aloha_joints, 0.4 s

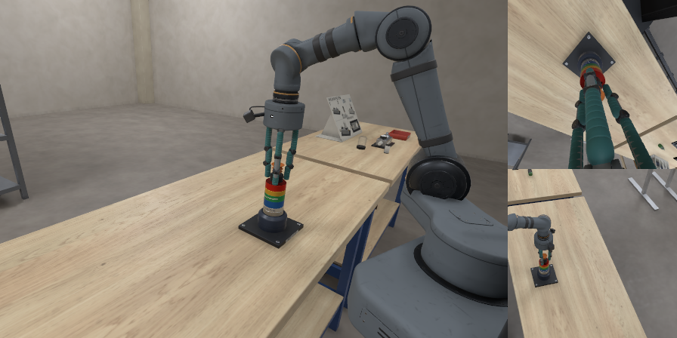R joints 36 -66 18 94 -22 79 78, 496 86 1030, 1 0 -100, -94 -33 -1, 45. Torso joints 744. Base. Camera -79 516 1323, 79 -49 -36, -50 -86 7
[0.621, -1.145, 0.319, 1.647, -0.391, 1.376, 1.366, 0.35, 0.744, 0.000, 0.000, 0.000]

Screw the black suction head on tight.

[0.615, -1.139, 0.323, 1.641, -0.396, 1.386, 0.537, 0.35, 0.744, 0.000, 0.000, 0.000]
